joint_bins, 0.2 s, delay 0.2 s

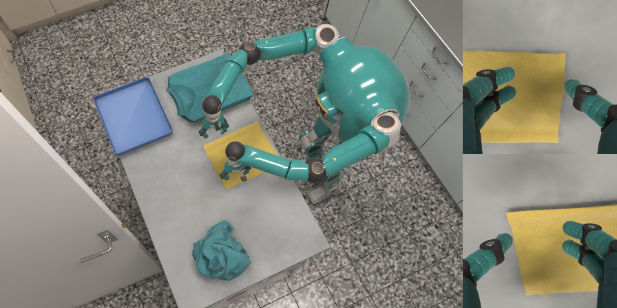R joints 103 38 -69 57 -91 95 41, 619 -123 110, 0 0 -100, -100 -1 0, 53, tips 0 -38 146, 12 32 146, -12 32 146. L joints 102 32 -62 54 -97 98 42, 619 91 111, 0 0 -100, 100 0 0, 52, tips 0 35 145, 12 -34 146, -12 -34 147. Torso joints 448. Base. Camera 888 680 1794, -16 -37 -92, -91 41 -1

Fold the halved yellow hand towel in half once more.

124 118 125 118 125 120 124 81 128 130 128 128 125 128 128 125 128 123 123 125 125 124 120 131 92 128 125 128 128 131 128 128 131 128 128 128 128 128
